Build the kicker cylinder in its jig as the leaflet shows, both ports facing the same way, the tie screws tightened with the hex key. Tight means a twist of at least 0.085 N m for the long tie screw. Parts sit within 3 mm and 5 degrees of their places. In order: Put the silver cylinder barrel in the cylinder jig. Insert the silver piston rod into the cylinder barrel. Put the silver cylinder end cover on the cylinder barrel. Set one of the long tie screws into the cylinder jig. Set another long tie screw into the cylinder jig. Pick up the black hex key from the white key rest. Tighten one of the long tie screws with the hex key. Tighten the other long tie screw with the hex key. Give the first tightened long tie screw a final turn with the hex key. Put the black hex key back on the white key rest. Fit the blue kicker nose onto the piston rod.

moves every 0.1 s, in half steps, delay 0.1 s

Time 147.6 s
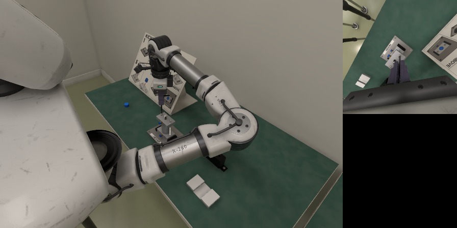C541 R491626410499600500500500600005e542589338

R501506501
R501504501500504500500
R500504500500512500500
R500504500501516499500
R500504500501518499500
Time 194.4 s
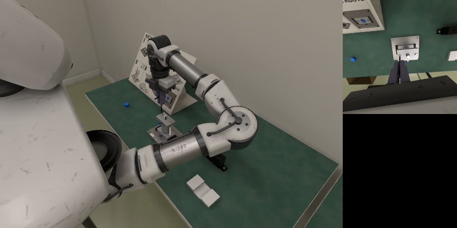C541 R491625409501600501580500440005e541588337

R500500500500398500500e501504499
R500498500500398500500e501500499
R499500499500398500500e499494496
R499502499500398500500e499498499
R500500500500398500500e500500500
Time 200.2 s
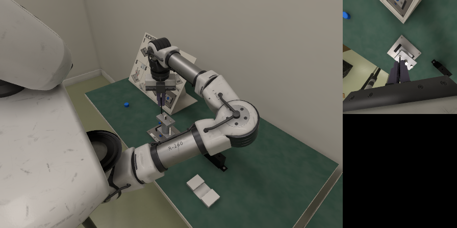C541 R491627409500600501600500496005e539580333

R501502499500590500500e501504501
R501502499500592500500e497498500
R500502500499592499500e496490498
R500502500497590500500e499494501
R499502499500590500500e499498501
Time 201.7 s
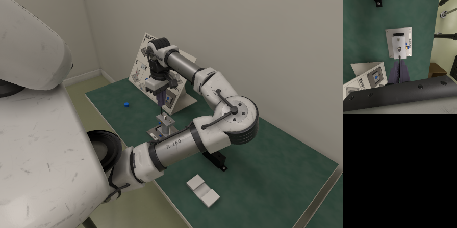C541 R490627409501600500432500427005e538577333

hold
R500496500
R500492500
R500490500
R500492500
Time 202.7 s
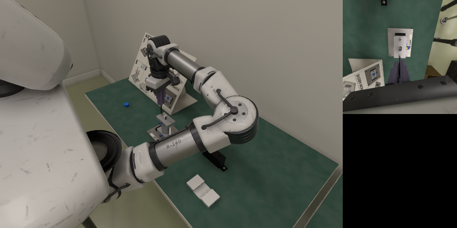C541 R490626409501600499446500416005e538577333

R500500500500406500500
R500500500500400500500e514548520
R501500501500398500500e507524510
R500500500500398500500e503510503
R499498499501398499500e499494496
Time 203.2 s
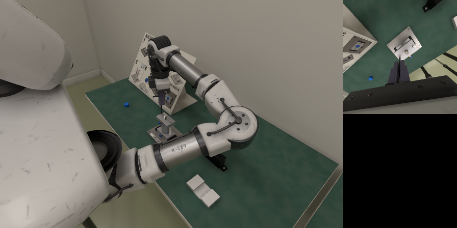C541 R491626409501600500533500406005e541587337

R500500500500398500500
R501500501500398500500e501502499
R500502503500398500500e501502499
R499500501500398500500e500496497
R499500501500396500500e500498497
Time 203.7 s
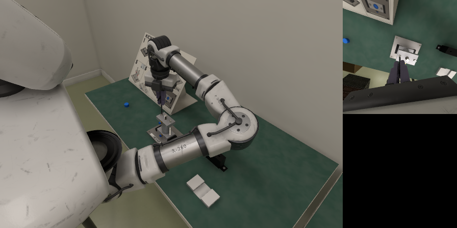C541 R491626409500600501597500474005e541588337

R500500500500398500500e499494496
R500500500500398500500e501502499
R500498500500398500500e501500499
R499498499500398500500e501506501
R499500499500398500500e500500500
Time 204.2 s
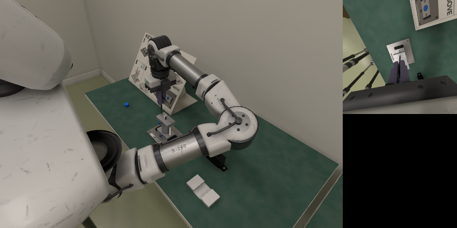C541 R491626410500600501576500565005e541588337

R500500500500396500500e501504501
R501500499500398500500e500500500
R501500499500398500500e499494496
R500500500500398500500e497496503
R499500499500398500500e499498501
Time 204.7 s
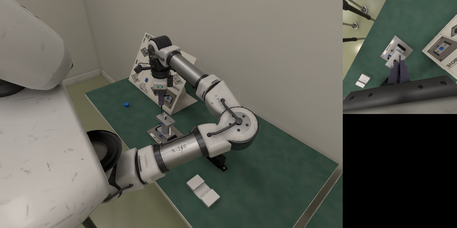C541 R491626409499600500490499599005e541588337

R499500499500398500500e500502503
R501500499500398500500e499500501
R500502500500400500500e500502503
R500500500500414500500e500506506
R499500501499432499500e497490500
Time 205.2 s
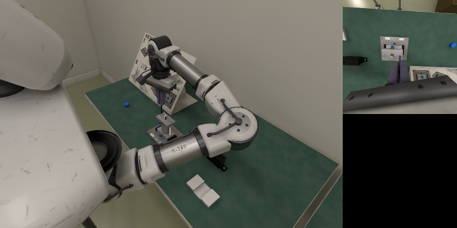C541 R490626409499600500414500550005e541588337

R500500500499454499500e496486498
R501498499500472500500
R501500499501486501500
hold
hold
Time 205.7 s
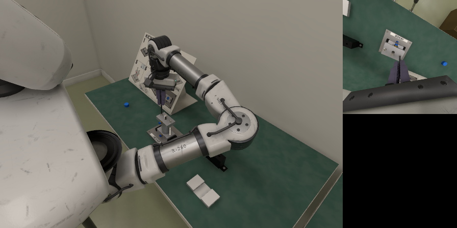C541 R490626409499600500402500521005e541588337

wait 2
R500502500
R499504501
R499504501
R500504500
R500504500
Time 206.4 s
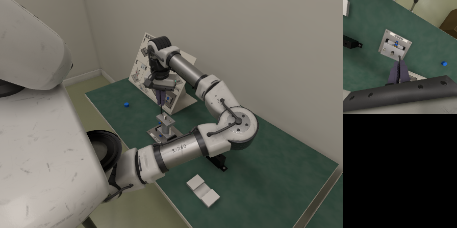C541 R490626409500600500402500521005e541588337

R500504500
R497504500
R497504500
hold
R499502501499498501500
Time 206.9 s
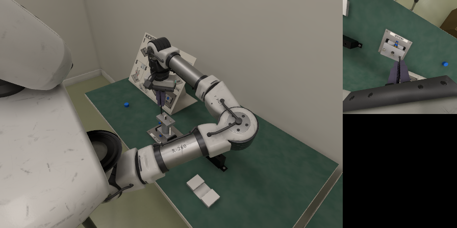C541 R490627409500600500402500521005e541588337

hold
hold
R500502500501510501500
R500502500501520501500
R499502501500528500500
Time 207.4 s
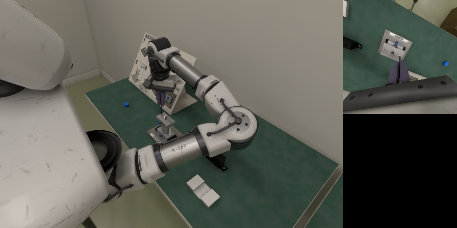C541 R490627409500600499403500525005e541588338

R499502501500532500500
R500502500501536501500
R500502500501536501500
R500502500500536500500
R500502500500536500500e493478490
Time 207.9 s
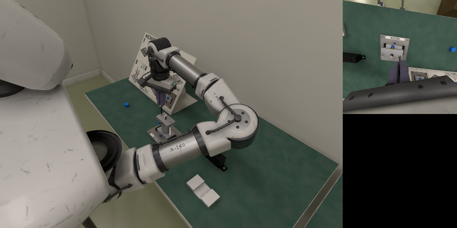C541 R490627409500600500416500554005e540585336

R500502500500536500500
R500502500500536500500
R499500501499536501500
R499502501499536501500e501502501
R500502500501536501500e507518504
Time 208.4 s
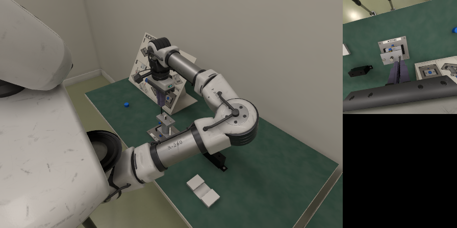C541 R490627409500600499439500579005e539579334

R500502500501536501500
R500502500500536500500
R500502500500536500500
R500502500500536500500e503508500
R499502501500536500500e507522510
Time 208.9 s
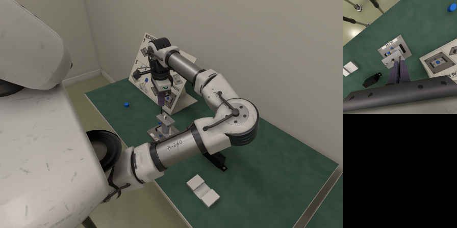C541 R490627409499600500469500595005e539579334

R499502501500536500500
R500502500501536501500
R500502500501536501500
R499502501500536500500
R499502501500534500500e501504501
